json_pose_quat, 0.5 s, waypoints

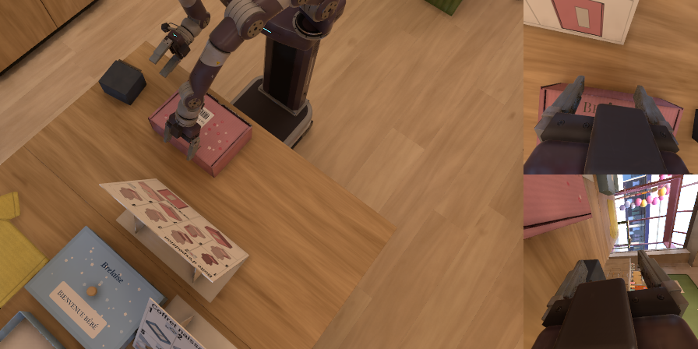R 442 -161 160, 98 4 -21, 21 1 98, 94. L 611 78 111, 42 -1 -91, 0 -100 1, 92. Base. Camera 923 621 1355, -31 -20 -93, -63 78 4
{"right": {"position": [0.442, -0.161, 0.160], "rotation": [0.436, 0.540, 0.562, 0.450], "gripper": 0.094}, "left": {"position": [0.611, 0.078, 0.111], "rotation": [0.003, 0.976, -0.001, 0.218], "gripper": 0.092}, "base": [0.000, 0.000, 0.000]}

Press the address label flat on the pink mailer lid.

{"right": {"position": [0.440, -0.214, 0.205], "rotation": [0.404, 0.599, 0.586, 0.365]}, "left": {"position": [0.524, 0.107, 0.195], "rotation": [0.008, 0.993, -0.019, 0.116]}}
